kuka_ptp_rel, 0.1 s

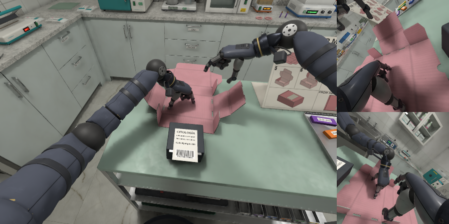R joints 78 50 -66 82 116 -64 -46, 600 -185 1047, 9 26 -96, 32 91 28, 53, tips 17 2 122, 14 96 124, 6 44 74, -10 40 66, -21 39 60. L joints 57 4 -46 66 60 -74 -32, 605 -62 882, 1 -1 -100, -29 96 -1, 72, tips 15 14 122, 15 -104 124, 6 -44 73, -10 -41 64, -22 -39 58. Torso joints 670. Base. Head 0 49. Camera 124 0 1379, 66 0 -75, 0 -100 0

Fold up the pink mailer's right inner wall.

R: GRIP(69.6)
R: SET_thumb({thumb_x 3.0, thumb_y -1.1, thumb_z 0.0})
R: SET_index({index_x 0.2, index_y 3.0, index_z -0.5})
L: GRIP(57.1)
